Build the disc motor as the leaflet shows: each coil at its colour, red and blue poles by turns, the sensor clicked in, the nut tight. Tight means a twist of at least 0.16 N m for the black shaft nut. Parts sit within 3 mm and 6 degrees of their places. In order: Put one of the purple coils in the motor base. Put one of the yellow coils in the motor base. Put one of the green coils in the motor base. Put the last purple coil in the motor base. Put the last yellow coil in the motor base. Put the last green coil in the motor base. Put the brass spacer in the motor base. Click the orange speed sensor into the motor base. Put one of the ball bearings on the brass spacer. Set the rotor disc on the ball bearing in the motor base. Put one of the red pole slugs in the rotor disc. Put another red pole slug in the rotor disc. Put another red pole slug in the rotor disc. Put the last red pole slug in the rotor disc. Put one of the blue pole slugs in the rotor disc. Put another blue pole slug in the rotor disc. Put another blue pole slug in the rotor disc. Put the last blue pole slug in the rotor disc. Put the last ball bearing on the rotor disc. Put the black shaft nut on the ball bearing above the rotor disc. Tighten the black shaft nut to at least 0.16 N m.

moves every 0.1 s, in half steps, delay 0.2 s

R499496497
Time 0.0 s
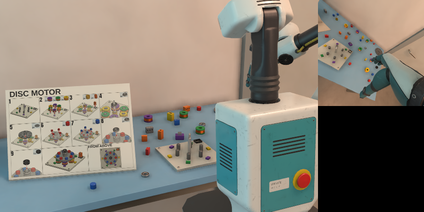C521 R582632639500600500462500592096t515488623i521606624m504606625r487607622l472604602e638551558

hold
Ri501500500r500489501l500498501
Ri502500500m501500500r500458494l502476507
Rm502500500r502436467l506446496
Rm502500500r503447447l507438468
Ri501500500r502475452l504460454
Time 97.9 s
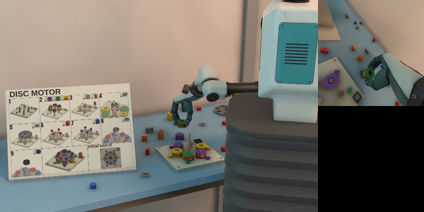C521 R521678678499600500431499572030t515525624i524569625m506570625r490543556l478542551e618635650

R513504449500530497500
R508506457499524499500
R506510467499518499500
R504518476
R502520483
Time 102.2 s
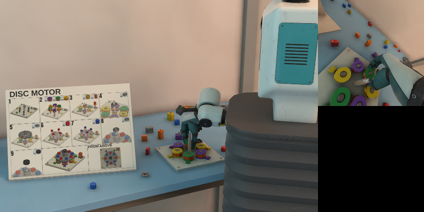C521 R526691659500600500460500592030t515525624i524570626m506570625r490543556l478542551e612649609

Rt500499500i500501500m500501500
Rt500497500i500503500m501503500
Rt500496500i500504500m500504500
hold
Rm500501500r500499502l500499501
hold
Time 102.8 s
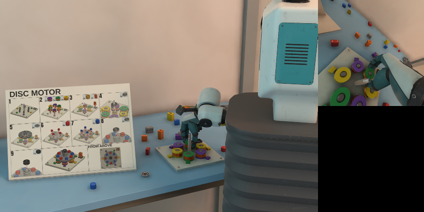C521 R526691659500600500460500592037t515521624i524573625m506574625r490543556l478542551e612649609

Rr500498506l500498505
Rr500499504l501499503
hold
Rr500500502l501499503
R497496497r500500502
hold
Rr500500502l500500502
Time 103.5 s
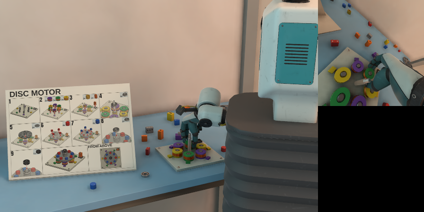C521 R526690659500600500460500592039t515520624i524574625m506574625r490541562l479539556e612649609

Rr500500502
hold
Rr500500502
Rr500499501
R500492497
R500482497
R499474499
R497470500
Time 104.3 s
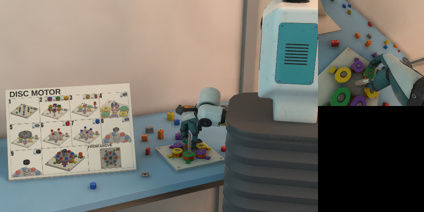C521 R526690659500600500460500592039t515520624i524574625m506574625r490540566l479539559e611649609

R499466499
R499464499
R499462499
R499460499
R499458499
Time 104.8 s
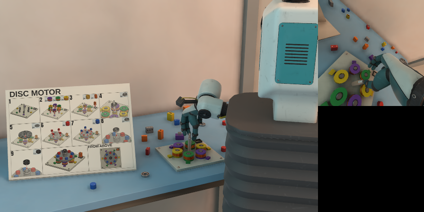C521 R526682659500600500460500592039t515520624i524574625m506574625r490540566l479539559e610649610

R499458499
R497468497
hold
hold
R499498499
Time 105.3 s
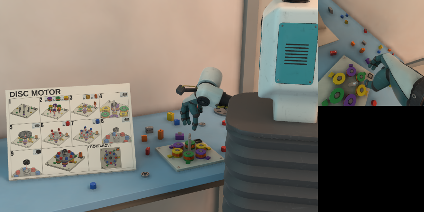C521 R526672659500600500460500592039t515520624i524574625m506574625r490540566l479539559e608649611

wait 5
Rt500499500i499501500
Rt500492502i498509502m499492497
Rt500481501i496520501m499478480
Rt500473499i495526499m499471460
Rt500475497i494522497m500479455
Rt501484497i495513497m501491470
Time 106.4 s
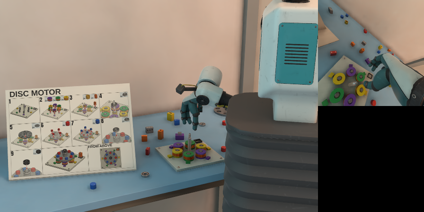C521 R526672659500600500460500592047t515512626i522583627m506565620r490540566l479539559e608650611

Rm501498490
Rm501500496
hold
hold
hold
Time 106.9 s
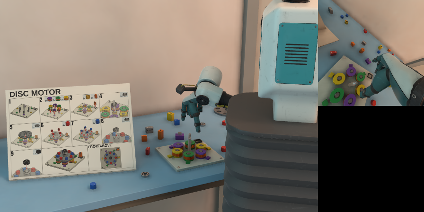C521 R526672659500600500460500592072t515488623i516606624m506543577r490540566l479539559e608650611

hold
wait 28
R486496503t499518502i499489502
R472494509499500501500
R454490519499498504500t500516501i500488501
R437488528497496506500t500512500i500489500
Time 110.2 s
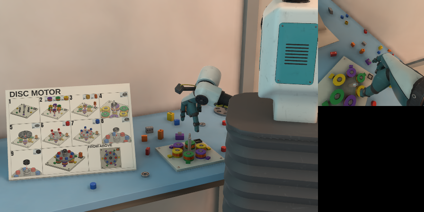C521 R524672660500600500460500592061t515496624i515600625m507544574r490540566l479539559e607650612

R417484534496494507500t500512500i500490500
R405482542495494509500t500515500i500489500
R399480544496496510500t500512500i500489500
R400480543496496510500t500503500i500489500
R399480542496494510500t500501500i500494500
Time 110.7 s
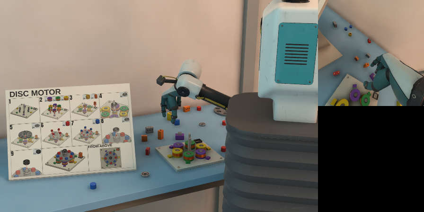C521 R504669669494600496456501590031t515517625i515583626m507544574r490540566l479539559e591650625

R400480540496494510500t500501500i500494500
R399480544497494511500i500496499
R400482543496494510500t501509498i501490498m500500498r500501498l500501499
R402482542496494510500t500503499i500496499m499500500r500501500l500501500
R402480542497494511500t500499500i500501500r500500501l500500501
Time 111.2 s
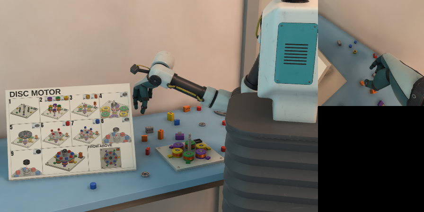C521 R476664681486599491451501587021t515521625i515572625m507544574r490540566l479539559e568645635

R406480540497496511500i499504501m500500501
R414482537496496510500t500497501
R424484533497496509500
R435486527499496507500
R451488519500496506500
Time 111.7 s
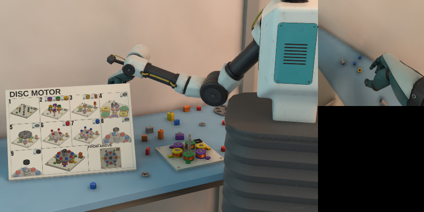C521 R451660692478596485447501585021t515522624i515571625m506544574r490540566l478539560e546632641

R465490513500498506500
R476494508
R482494505500500503500
R490494502
hold
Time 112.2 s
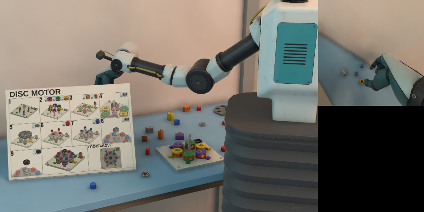C521 R440658697475595483445500584021t515522625i515571625m506544574r490540567l478539560e535622643

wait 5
R503496497
hold
hold
R503494497
hold
Re499506504
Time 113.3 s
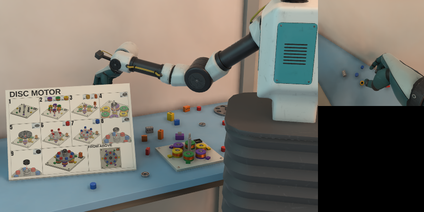C521 R439658697474595483445500584021t515522625i515571625m506544574r490540567l478539560e534621643

Re499514504
R503496497e497520506
Re496522507
R501492499e496526507
Re495530509
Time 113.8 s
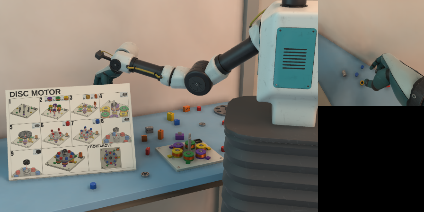C521 R439658697474595483445500584021t515522625i515571625m506544574r490540567l478539560e534624643

Re495532509
Re492534509
Re492536509
Re490534510
Re490532510
